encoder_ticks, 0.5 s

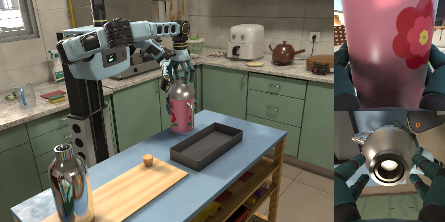R joints 107 10 -98 87 -74 86 97, 443 29 260, 0 0 -100, -93 37 0, 70, tips 19 -44 131, 19 43 131, -19 43 131, -19 -43 131. L joints 23 54 -68 122 -34 -19 -12, 443 31 123, 67 -69 -26, 72 70 0, 106, tips 19 61 131, 19 -62 131, -19 -65 130, -19 62 131. Torso joints 791. Base. Camera 968 -1138 627, -43 82 -38, 90 44 -5
3260,2166,933,3036,1211,3028,3146,70,19,-44,131,19,43,131,-19,43,131,-19,-43,131,2307,2664,1272,3438,1661,1827,1917,106,19,61,131,19,-62,131,-19,-65,130,-19,62,131,791,0,0,2048

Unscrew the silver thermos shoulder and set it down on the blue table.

3255,2168,939,3037,1206,3034,3064,46,18,-32,131,19,32,131,-19,32,131,-19,-33,131,2308,2664,1271,3437,1664,1828,1918,91,19,30,134,19,-23,134,-19,-20,134,-19,21,134,791,0,0,2048
